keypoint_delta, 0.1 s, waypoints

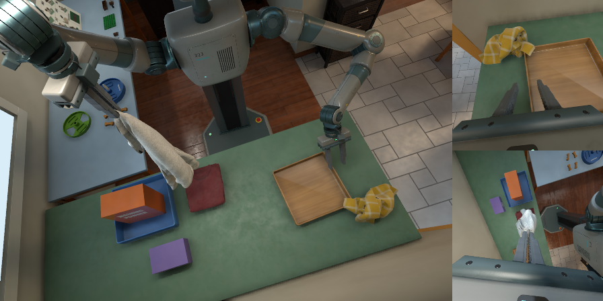R -366 491 329, 0 100 0, 15 0 99, 5. L 330 1148 376, 19 82 -54, -94 0 -34, 52. Base. Camera 1244, -15 91 38, 99 16 0

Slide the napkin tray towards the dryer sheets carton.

R500500500499500496500500505 L500505500504498498496498494 B500500500
